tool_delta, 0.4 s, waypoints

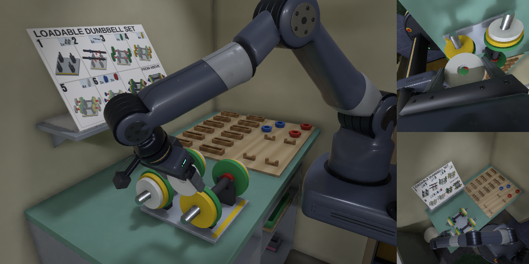R -48 328 540, 32 82 48, -82 -2 57, 88. Base. Camera 517, -1 37 93, 100 3 0

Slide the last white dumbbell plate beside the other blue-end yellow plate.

R570495519500500500490 B500500500
